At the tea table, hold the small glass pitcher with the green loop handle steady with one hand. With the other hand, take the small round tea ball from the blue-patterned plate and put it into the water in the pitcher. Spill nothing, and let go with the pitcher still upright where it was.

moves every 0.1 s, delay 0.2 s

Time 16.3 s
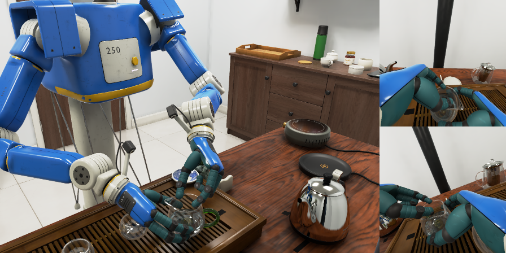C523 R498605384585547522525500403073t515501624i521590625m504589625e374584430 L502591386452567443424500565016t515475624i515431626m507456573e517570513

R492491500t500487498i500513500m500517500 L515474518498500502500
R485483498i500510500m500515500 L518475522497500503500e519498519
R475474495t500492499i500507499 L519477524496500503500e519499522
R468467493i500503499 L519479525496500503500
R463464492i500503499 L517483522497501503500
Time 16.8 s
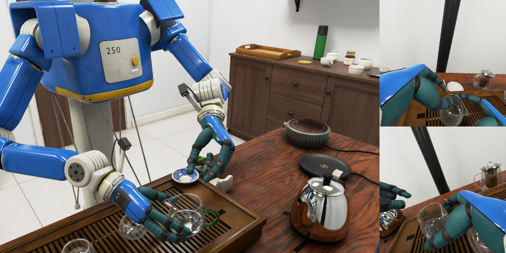C523 R494600383585547522525500403096t515489623i521604625m504605626e368579428 L510579395450563441423500564016t515475624i515431626m507457574e525569522

R463464492 L513488517498501502500
R467468493 L508493510
R474475495
R485485497
hold
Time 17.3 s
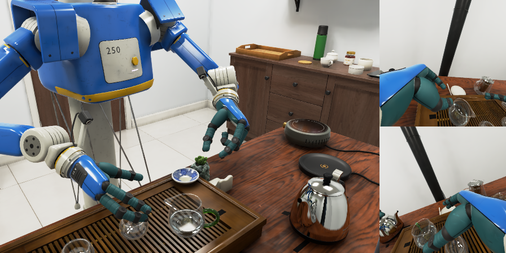C523 R475583379585547522525500403096t515488623i521606624m504606625e350561425 L517573403448559439424500565016t515475624i515431626m507457574e530569529

hold
hold
hold
hold
hold
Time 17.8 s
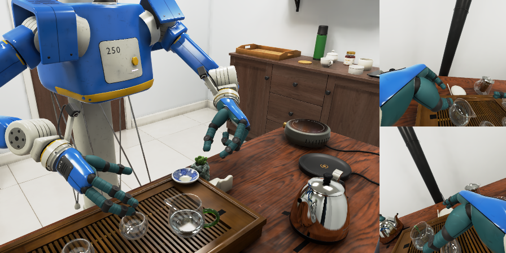C523 R473581378585547522525500403096t515488623i521606624m504606625e349559424 L517573403448559439424500565016t515475624i515431626m507457574e530569529

R500499502 L499498502
hold
hold
L500498501
hold
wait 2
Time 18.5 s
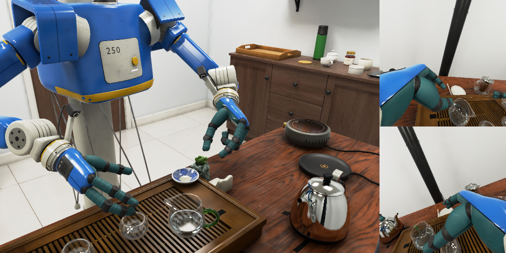C523 R473581378585547522525500403096t515488623i521606624m504606625e349559424 L516573403448559439424500565016t515475624i515431626m507457574e530569529

hold
hold
hold
hold
hold
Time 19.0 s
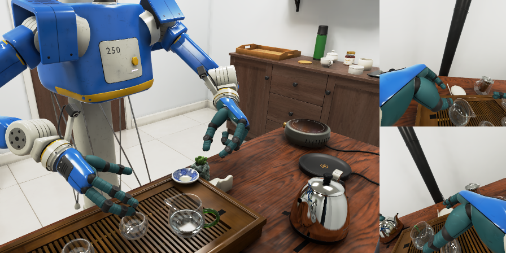C523 R473581378585547522525500403096t515488623i521606624m504606625e349559424 L516573403448559439424500565016t515475624i515431626m507457574e530569529

done
